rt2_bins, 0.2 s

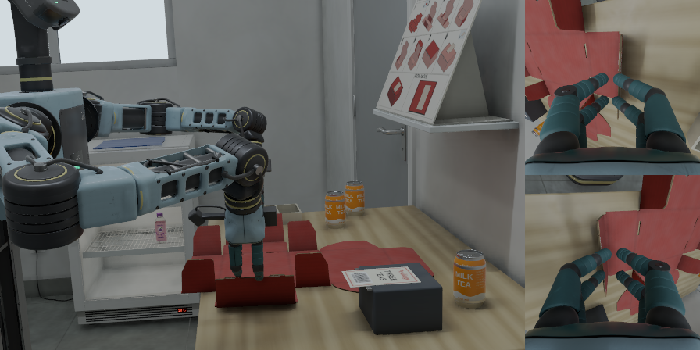R 445 -217 83, 3 40 -92, 6 92 40, 6, tips 19 -9 130, 19 13 131, -19 13 131, -19 -19 132. L 471 205 83, -2 -40 -92, 5 92 -40, 6, tips 19 8 129, 19 -13 131, -19 -13 131, -19 7 130. Base. Camera 429 -1242 433, 5 98 -18, 100 -6 -5

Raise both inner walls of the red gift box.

0 127 111 120 126 128 128 220 128 127 128 128 128 128 128 128 128 128 131 128 128 146 121 131 129 128 216 127 131 129 128 128 128 128 128 128 128 130 128 128 128 128
